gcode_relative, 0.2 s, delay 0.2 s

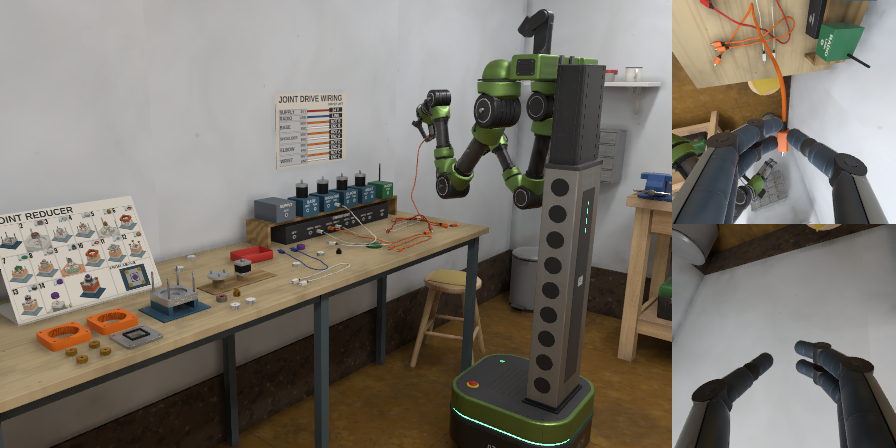R 492 -496 1092, 69 -41 -59, 34 91 -23, 23, tips 0 -20 145, 12 20 146, -12 20 146. L 522 -49 1206, 25 -50 -83, 94 -10 34, 6, tips 0 11 144, 12 -11 146, -12 -12 146. Base. Camera -833 2149 1443, 63 -74 -24, -76 -65 0

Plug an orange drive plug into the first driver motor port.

T1 G91 G1 X0.1 Y0.3 Z0.1 A0.0 B0.0 C0.0 S23.4
T2 G91 G1 X1.6 Y3.4 Z45.4 A-3.0 B-2.7 C0.5 S0.0
